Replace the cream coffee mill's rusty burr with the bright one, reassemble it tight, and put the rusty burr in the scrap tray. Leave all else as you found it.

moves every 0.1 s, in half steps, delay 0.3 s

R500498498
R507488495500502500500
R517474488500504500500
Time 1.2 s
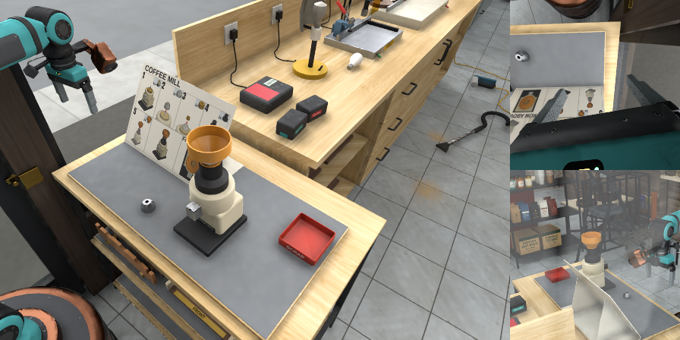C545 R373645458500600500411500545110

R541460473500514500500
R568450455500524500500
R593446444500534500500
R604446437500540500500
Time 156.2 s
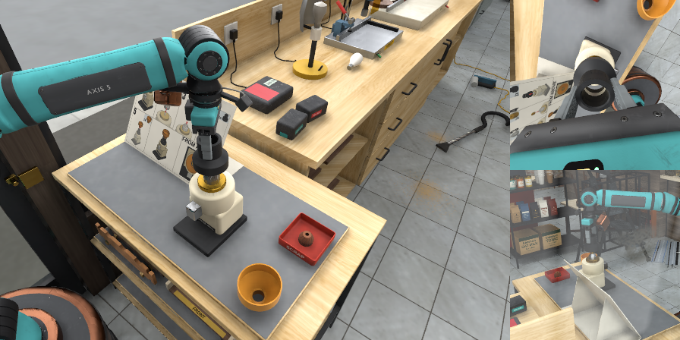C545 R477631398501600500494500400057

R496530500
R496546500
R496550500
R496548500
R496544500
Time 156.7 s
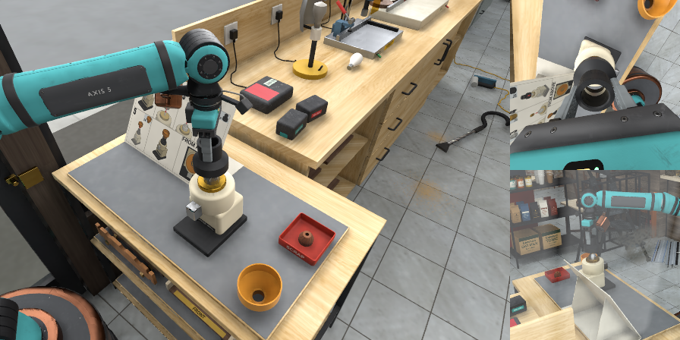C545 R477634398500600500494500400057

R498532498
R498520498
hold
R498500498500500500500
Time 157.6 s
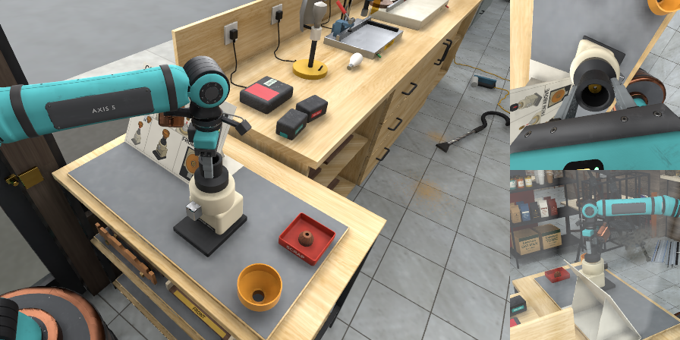C545 R477646398500600500494500400057

R496498498500632500500
R496498498500632500500
R496498498500634500500
R496498498500634500500
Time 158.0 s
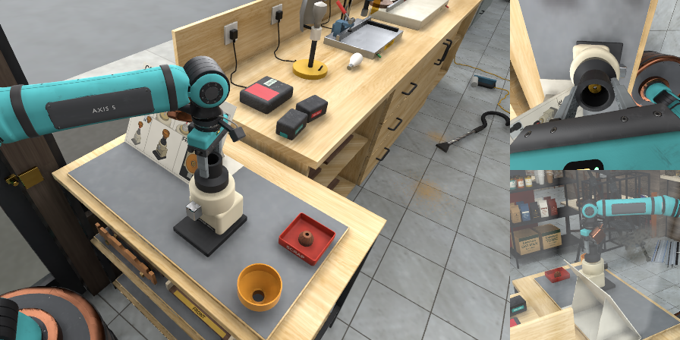C545 R477646398500600500452500412057

R496498498500634500500
R496498498500634500500
R496498498500634500500
R496498500500634498500
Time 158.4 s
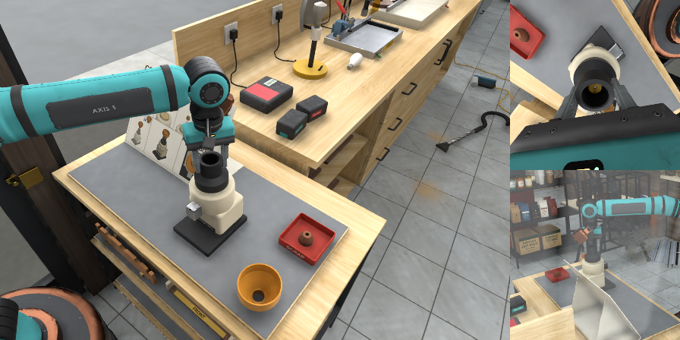C545 R477646398500600500403500476057

R496498500500634498500
R496498500500634498500
R496498500500634500500
R496498500500634500500
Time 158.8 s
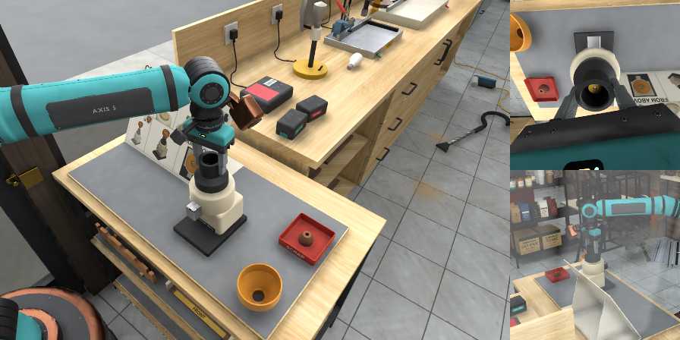C545 R477646398500600500417500555057

R496498500500632500500
R496498500500632500500
R496498500500634500500
R496498500500634500500
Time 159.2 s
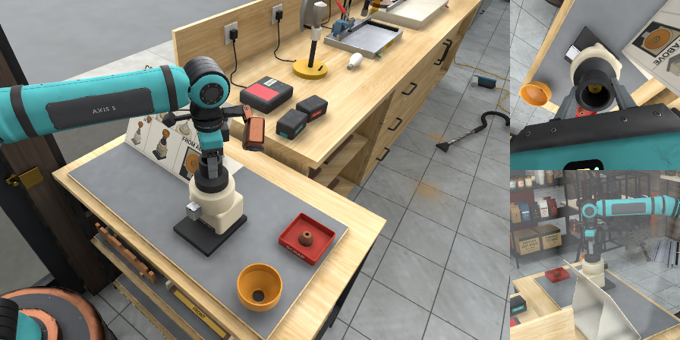C545 R477646398500600500484500599057

R496498500500634500500
R498498500500634500500
R498498500500634500500
R498498500500634500500
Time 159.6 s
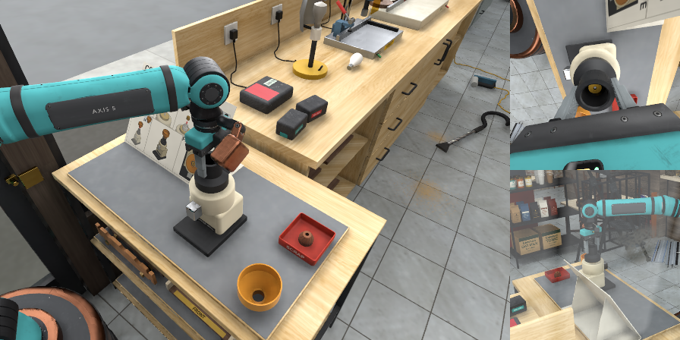C545 R477646398500600501562500578057

R498498500500634500500
R498498500500634500500
R498498500500626500500
R498498500500588500500
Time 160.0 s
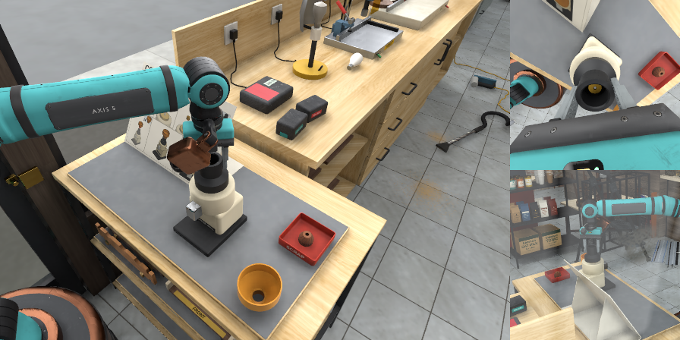C545 R477646398500600500600500507057

hold
R496498500500512500500
hold
hold
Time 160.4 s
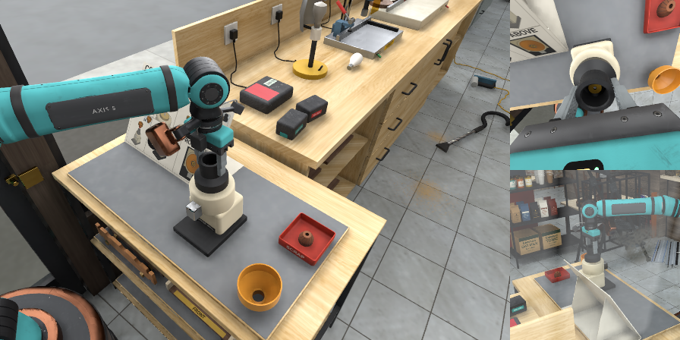C545 R477647398500600500578500437057

R496496500
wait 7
R496496500500498500514
R496498500500492500509
R496498500500478500500
R498500498500442500500
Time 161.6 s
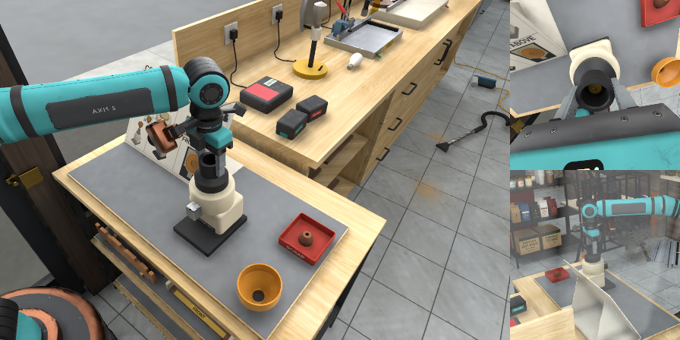C545 R477647398500600500574500433057

R498498498500404500500
R498498498500378500500
R496496500500370500500
R496496500500368500500
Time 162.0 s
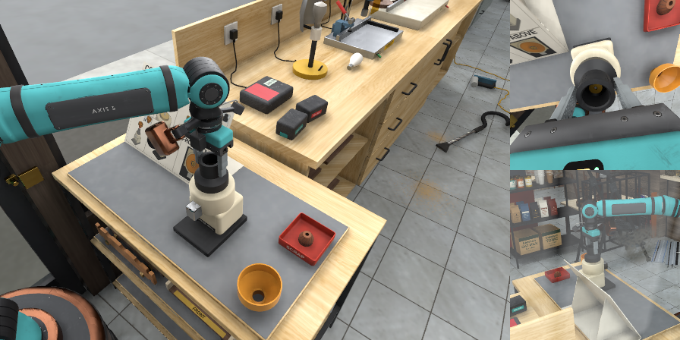C545 R477647398500600500583500444066

R496496500500368500500
R498498498500368498500
R498498498500368498500
R498496498500368498500
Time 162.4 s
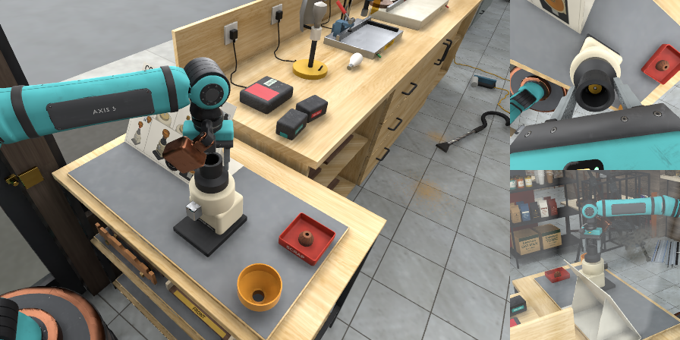C545 R477647398500600500598500518066

R496496500500368498500
R496496500500368500500
R496498500500368500500
R498498500500368500500
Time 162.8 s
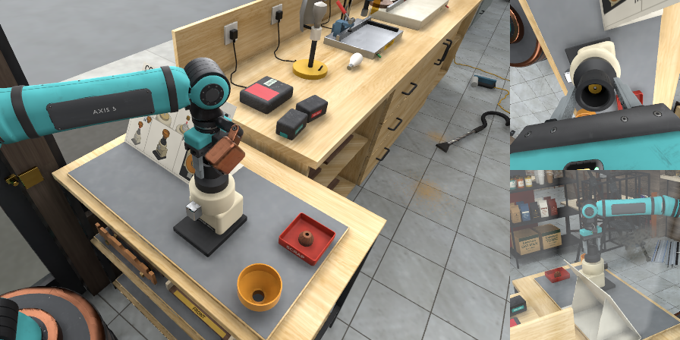C545 R477647398500600500554500584066

R498498498500368498500
R498496498500368498500
R496496498500368500500
R498496500500368500500
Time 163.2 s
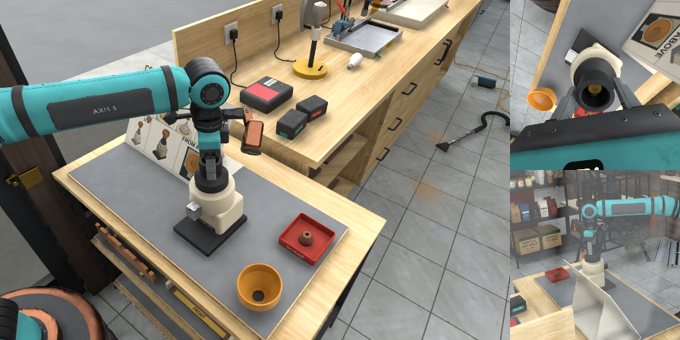C545 R477647398500600500476500597066

R498496500502368502500
R498496500502368500500
R496498498500368500500
R496498498500368500500
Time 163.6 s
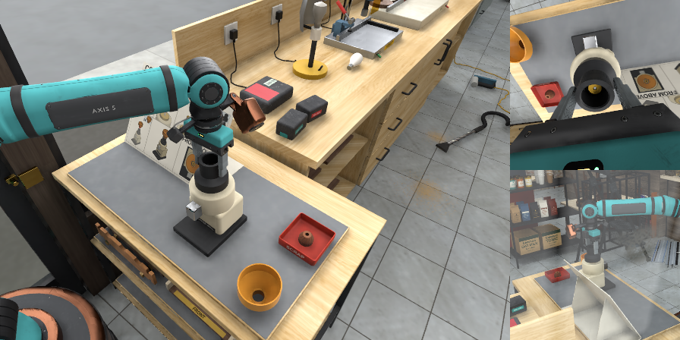C545 R477647398500600499413501549066

R496496500500368502500
R498496500500368502500
R498496500500368500500
R498498500500368500500
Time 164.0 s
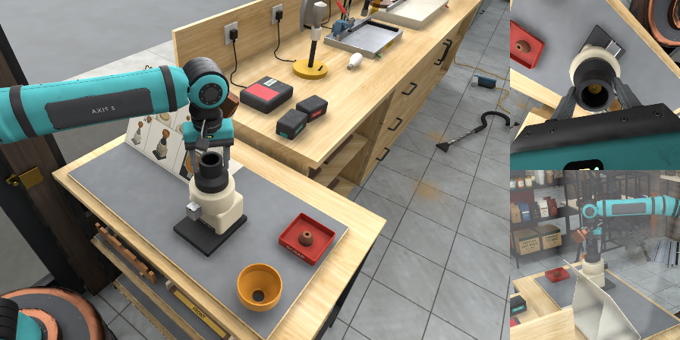C545 R477647398501600500405501470066

R496498498500376500500
R498498500500414502500
R498496500500456502500
R498496500
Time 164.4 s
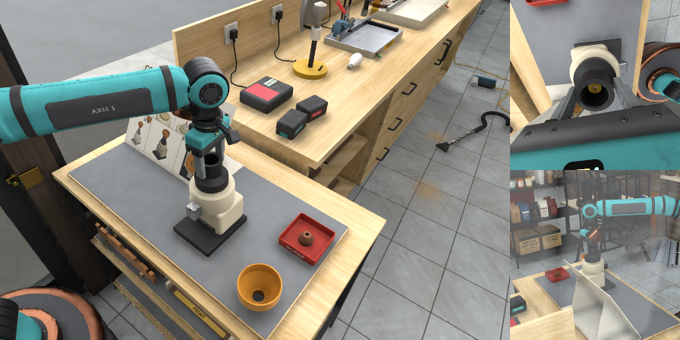C545 R477646398501600500457500410066

hold
hold
R496498498500508498481
R496498500500522498500
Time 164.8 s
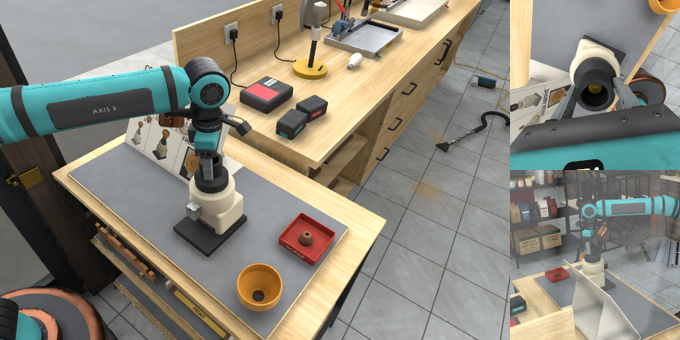C545 R477647398500600500495500400066

R496498500500560500500
R496498500500596500500
R496498500500622500500
R496498498500630500500
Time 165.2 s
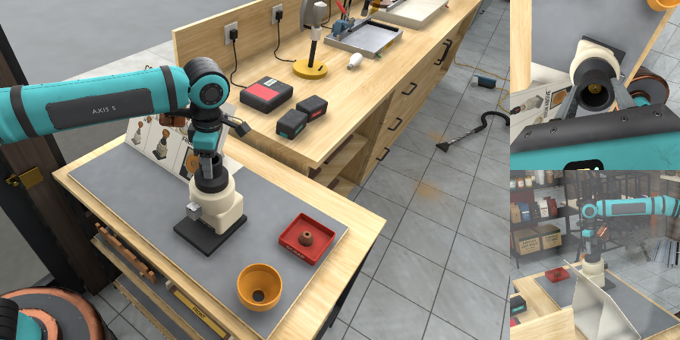C545 R477647398500600500487500401057

R496498498500632500500
R496498498500632500500
R496498500500632500500
R496498500500632500500
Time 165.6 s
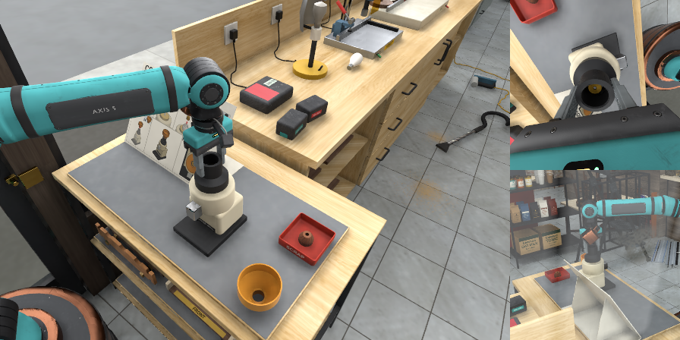C545 R477647398500600500424500435057

R496498500500632500500
R496498500500632500500
R496498498500632500500
R496498498500632500500
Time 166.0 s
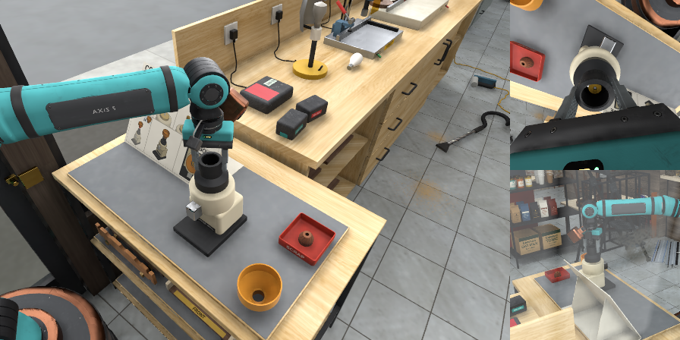C545 R477647398500600500401500511057

R496498498500632500500
R496498500500632500500
R496498500500632500500
R496498500500632500500
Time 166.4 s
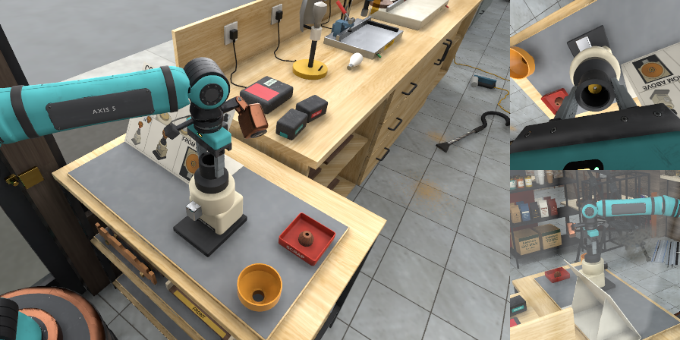C545 R477647398500600500440500580057

R496498500500632500500
R496498498500632500500
R496498498500632500500
R496498498500632500500
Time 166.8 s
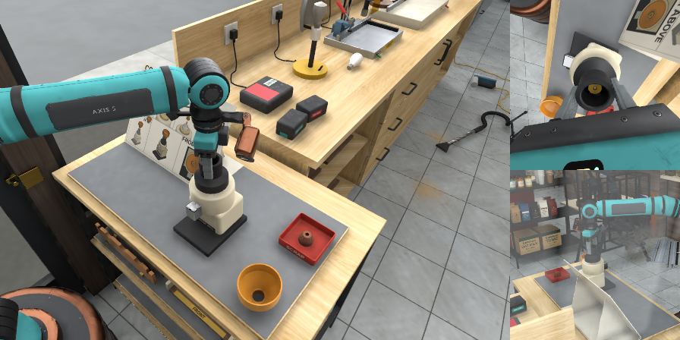C545 R477647398500600500518500598057

R496498498500632500500
R496498500500632500500
R496498500500632500500
R496498500500632500500
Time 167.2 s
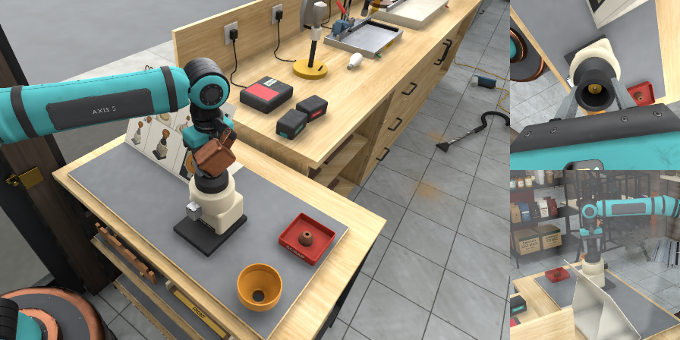C545 R477647398500600500584500555057

R496498498500632500500
R496498498500626500500
R496498498500588500500
hold
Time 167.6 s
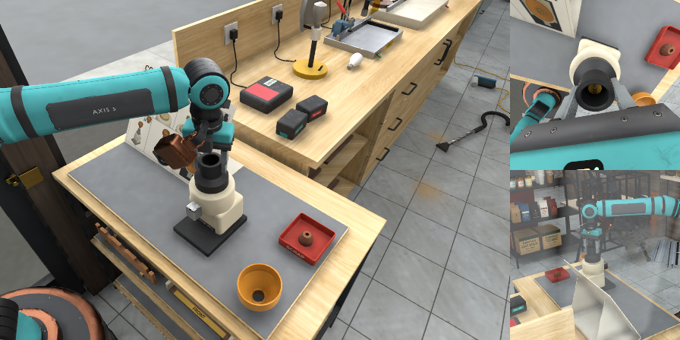C545 R477647398500600500597500476057

hold
hold
hold
hold
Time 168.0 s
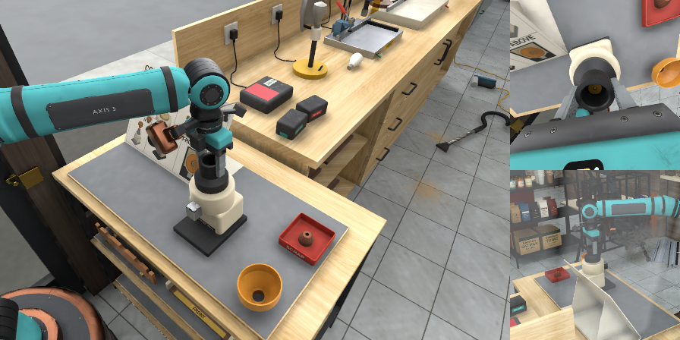C545 R477647398500600500575500433057

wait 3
R496496500500492500514
R496496498500478500509
R496496498500440500500
R498498498500404500500
R498498500500378500500
R498498500500370500500
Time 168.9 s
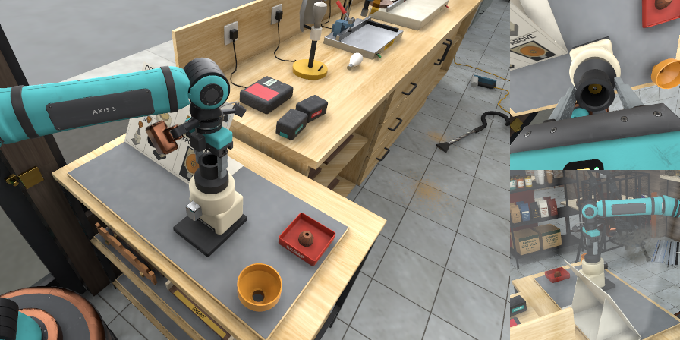C545 R477647398500600500577500437071

R498496500500368498500
R498496500500368498500
R496496500500368498500
R496498500500368500500
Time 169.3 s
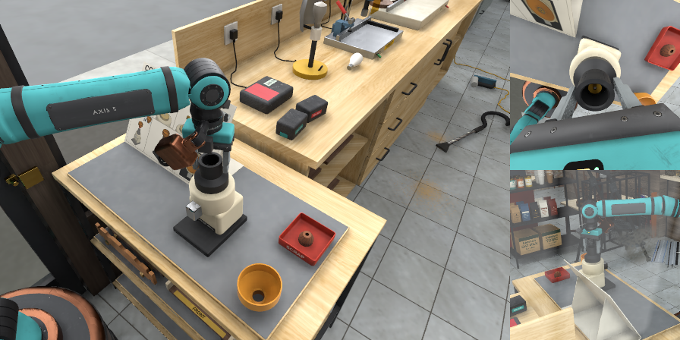C545 R477647398500600500600500497066

R496498500500368500500
R498498500500368500500
R498496498500368498500
R498496498500368498500
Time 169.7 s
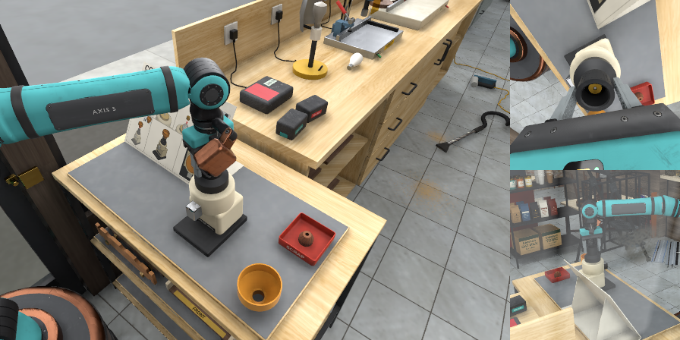C545 R477647398500600500570500571066

R496496498500368498500
R496498500500368500500
R496498500500368500500
R498498500500368500500
